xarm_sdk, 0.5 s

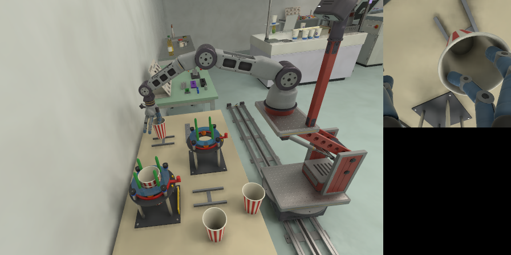R 981 -96 176, 1 -1 -100, -49 -87 0, 126, tips 18 -89 139, 18 59 149, -18 7 145, -18 -87 140. Base. Camera 741 947 830, 1 -83 -56, -99 6 -11
arm.set_servo_cartesian([980.7, -96.1, 175.6, 179.9, -0.5, -29.3])
arm.set_gripper_position(850)
arm.move_thumb(18.3, -89.3, 139.2)
arm.move_index(18.4, 58.9, 148.6)
arm.move_middle(-18.4, 7.3, 145.4)
arm.move_ring(-18.4, -87.2, 139.8)
base.move(0.0, 0.0, 0.0)

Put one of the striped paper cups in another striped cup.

arm.set_servo_cartesian([980.7, -96.5, 175.7, 179.9, -0.4, -29.3])
arm.move_thumb(18.3, -88.8, 139.2)
arm.move_index(18.4, 74.9, 143.8)
arm.move_middle(-18.4, -5.9, 138.8)
arm.move_ring(-18.4, -87.6, 139.6)
base.move(0.0, 56.2, 0.1)
